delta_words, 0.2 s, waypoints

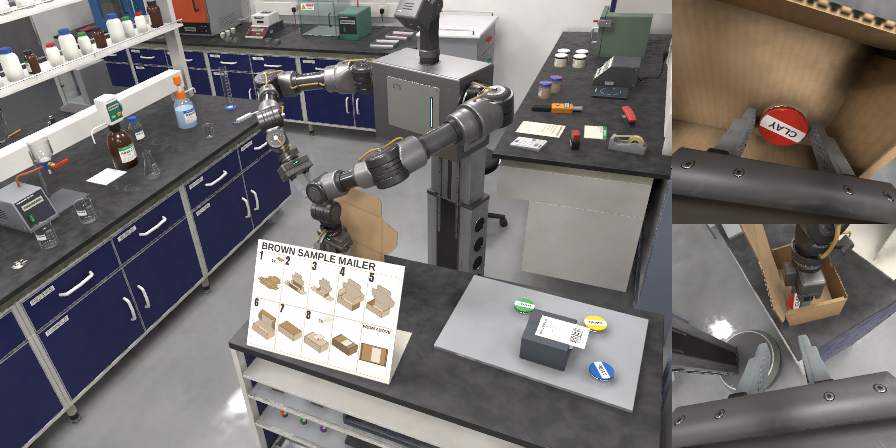R -171 917 1647, 48 71 -52, -73 0 -68, 36. L -82 1088 1488, 14 98 14, -71 0 71, 66. Base. Camera 1995, -5 54 84, 100 9 0

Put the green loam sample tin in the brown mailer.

R right 0 L right 1 up 1
